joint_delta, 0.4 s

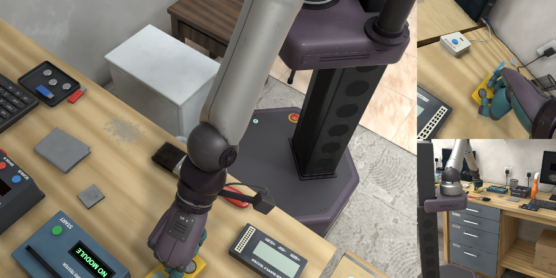R joints -64 54 -8 85 35 5 -28, 386 540 21, 1 0 -100, 57 82 0, 15, tips 17 27 107, 17 68 108, 6 45 65, -10 42 59, -22 41 53. Torso joints 649. Camera 380 781 719, -7 -58 -81, -99 11 1

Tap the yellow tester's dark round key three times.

R681470743613397246451499t500501500i500500500m500500507r500498505l501498506
